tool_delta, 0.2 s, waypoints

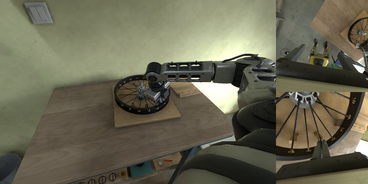R 119 428 452, 28 94 22, 67 -35 65, 4. L -265 -4 163, 0 100 0, 77 0 63, 110. Base. Head -39 39. Camera 506, 0 63 78, 100 0 0

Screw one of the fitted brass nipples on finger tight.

R499502501552499490496 L500500500 B500500500 E501500
